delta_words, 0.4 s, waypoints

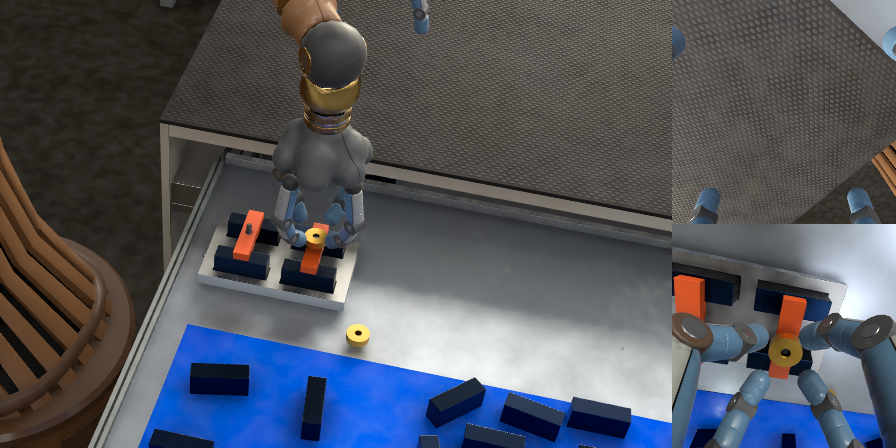R 61 1050 1139, 0 100 0, 71 0 -71, 43, tips 0 -31 179, 31 0 179, 0 32 179, -32 0 179. L 94 871 1424, 0 100 0, -33 0 -94, 195, tips 0 110 179, 110 0 179, 0 -110 179, -110 0 179. Camera 1147, 6 68 74, 100 -8 0

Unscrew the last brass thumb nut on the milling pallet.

R down 19 ccw 2 open 1t500500500i500500500m500500500r500500500 L right 0 tipaway 0
